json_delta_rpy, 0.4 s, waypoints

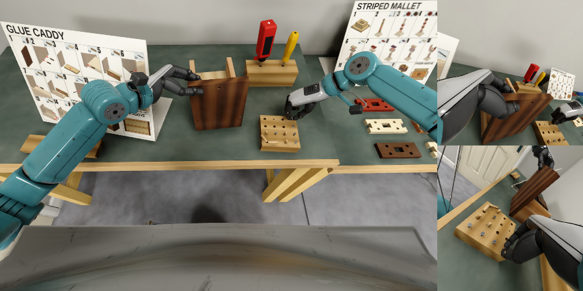R 505 -243 851, 0 0 -100, 16 99 1, 0, tips 15 35 124, 16 54 125, 7 44 63. L 493 52 993, 6 -89 -45, -100 -9 4, 11, tips 16 -34 124, 22 -60 125, 4 -61 124. Base. Head 0 62. Camera 124 0 1364, 47 0 -88, 0 -100 0

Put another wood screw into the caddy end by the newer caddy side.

{"right": {"position": {"x": -0.2, "y": -1.2, "z": 7.7}, "rotation": {"roll": -0.3, "pitch": 0.1, "yaw": 0.0}, "thumb": {"thumb_x": 0.5, "thumb_y": 5.6, "thumb_z": -1.7}, "index": {"index_x": 1.0, "index_y": -5.7, "index_z": -2.0}, "middle": {"middle_x": -0.1, "middle_y": 0.0, "middle_z": -0.2}}, "left": {"position": {"x": 1.3, "y": 0.1, "z": -4.3}, "rotation": {"roll": 0.2, "pitch": 0.1, "yaw": 0.0}, "grip": 0.00, "thumb": {"thumb_x": 4.0, "thumb_y": -42.1, "thumb_z": -24.0}, "index": {"index_x": -2.5, "index_y": 30.4, "index_z": -16.4}, "middle": {"middle_x": 0.5, "middle_y": 14.0, "middle_z": -6.2}}, "base": {"forward": 0.0, "left": 0.2, "turn_left": 0.0}}
